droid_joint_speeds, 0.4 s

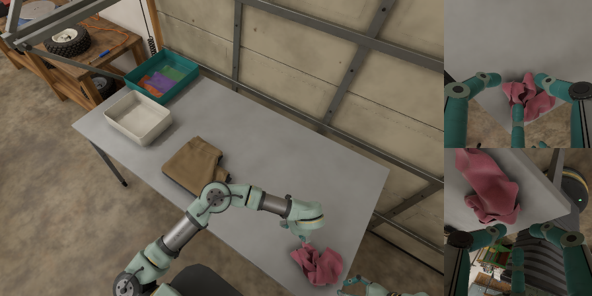R joints 111 67 -115 85 -76 99 -30, 457 -358 932, -10 58 -81, -98 -20 -2, 37, tips 0 -26 147, 23 13 147, -23 13 147. L joints 115 -6 -103 69 -101 99 41, 533 -107 1000, 18 0 -98, 98 -2 18, 52, tips 0 34 147, 30 -17 147, -29 -17 147. Torso joints 271. Base. Camera 139 -50 1959, 45 33 -83, 59 -81 0

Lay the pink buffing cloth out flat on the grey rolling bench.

[-0.40, -0.19, -0.01, -0.57, 0.33, 0.42, -0.88, 0.74, 0.000, 0.000, 0.000, 0.000, 0.000, 0.000, 0.000, 0.000, 0.000, 0.00, 0.00, 0.00, 0.00, 0.00, 0.00, 0.00, 0.63, 0.000, 0.000, 0.000, 0.000, 0.000, 0.000, 0.000, 0.000, 0.000, 0.000, 0.000, 0.000, 0.000]
